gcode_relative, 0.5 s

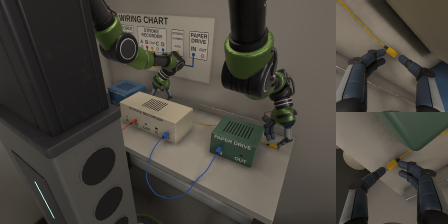R 518 -321 37, 0 0 -100, 59 81 0, 27, tips 0 -22 145, 12 21 146, -12 22 146. L 520 244 39, -2 0 -100, -58 81 1, 27, tips 0 23 146, 12 -21 146, -12 -22 147. Base. Camera -239 -347 561, 69 50 -52, 58 -82 -2

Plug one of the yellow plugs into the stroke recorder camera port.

T1 G91 G1 X0.3 Y1.0 Z0.6 A-0.2 B0.2 C-19.6 S27.5
T2 G91 G1 X0.0 Y-1.3 Z0.0 A0.1 B-0.7 C19.7 S27.9
